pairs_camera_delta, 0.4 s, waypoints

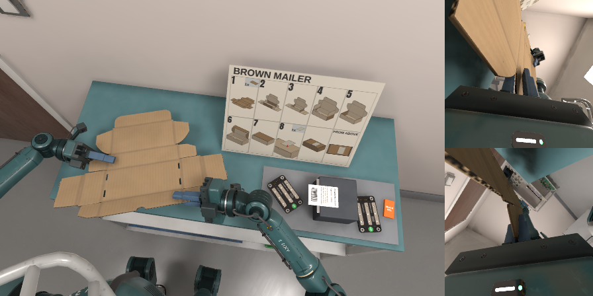R -113 127 774, -96 -5 27, 9 86 50, 3. L -327 37 892, 98 22 -4, 1 -26 -97, 16. Base. Camera 938, 0 -38 -93

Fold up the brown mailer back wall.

R: position x=-1 y=-3 z=+2 rotation rx=-3.4 ry=+1.1 rz=+0.8 grip=-2 | L: position x=+1 y=-5 z=-9 rotation rx=+3.4 ry=+0.0 rz=+1.2 grip=-16 | base forward=+0 left=+0 turn_left=+0.0
